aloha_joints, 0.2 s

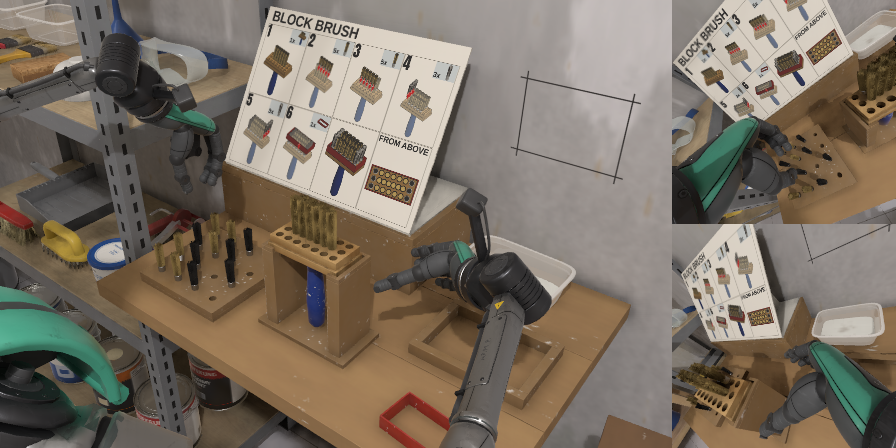R joints 57 47 -44 76 -71 55 -157, 615 -165 146, -19 86 -47, 98 13 -17, 96, tips 15 -12 123, 21 106 124, 4 106 125, -12 107 122, -28 104 102. L joints 83 48 -62 110 58 -91 55, 541 161 210, -7 0 -100, -100 -3 7, 26, tips 15 -26 124, 24 -67 125, 6 -67 126, -10 -40 66, -21 -39 59. Torso joints 229. Base. Camera -27 -575 692, 66 54 -53, 63 -78 -1
[1.453, 0.842, -1.076, 1.912, 1.010, -1.590, 0.961, 0.27, 0.015, -0.026, 0.124, 0.024, -0.067, 0.125, 0.006, -0.067, 0.126, -0.010, -0.040, 0.066, -0.021, -0.039, 0.059, 1.002, 0.821, -0.762, 1.326, -1.233, 0.955, -2.749, 1.00, 0.015, -0.012, 0.123, 0.021, 0.106, 0.124, 0.004, 0.106, 0.125, -0.012, 0.107, 0.122, -0.028, 0.104, 0.102, 0.229, 0.000, 0.000, 0.000]

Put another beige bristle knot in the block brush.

[1.354, 0.979, -1.071, 2.027, 0.978, -1.497, 0.964, 0.27, 0.015, -0.026, 0.124, 0.023, -0.067, 0.125, 0.006, -0.068, 0.126, -0.010, -0.040, 0.066, -0.021, -0.039, 0.060, 1.003, 0.821, -0.762, 1.326, -1.233, 0.956, -2.749, 1.00, 0.015, -0.012, 0.123, 0.021, 0.106, 0.124, 0.004, 0.106, 0.125, -0.013, 0.107, 0.122, -0.028, 0.104, 0.102, 0.229, 0.000, 0.000, 0.000]
